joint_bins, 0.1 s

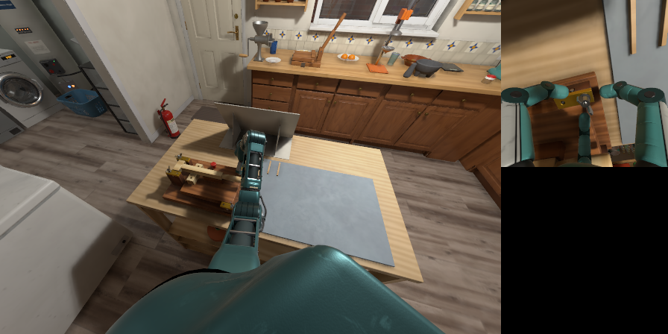R joints 51 41 77 22 -85 149, 463 -404 68, 0 0 -100, -97 26 0, 51, tips 0 -35 140, 30 17 142, -28 16 140. Torso joints 664. Base. Head -45 50. Camera 84 -55 694, 45 -45 -77, -71 -71 0

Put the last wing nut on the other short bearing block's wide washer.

128 128 127 128 128 128 135 128 124 130 131 130 128 125 130 129 128 128 128 128 128 128
